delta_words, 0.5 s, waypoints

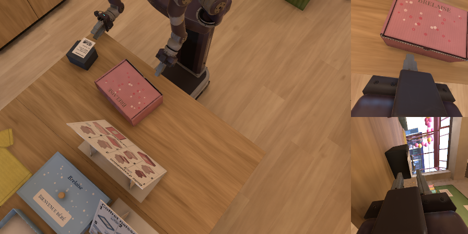R -402 1280 992, -49 3 -87, -1 -100 -3, 37. L -45 1249 731, -46 71 -54, -76 0 65, 0. Base. Camera 1355, 3 93 37, 100 -4 0

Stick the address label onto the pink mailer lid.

R left 28 near 33 tipnear 2 ccw 2 tipleft 1 close 15 L right 0 tipaway 0 B500500500
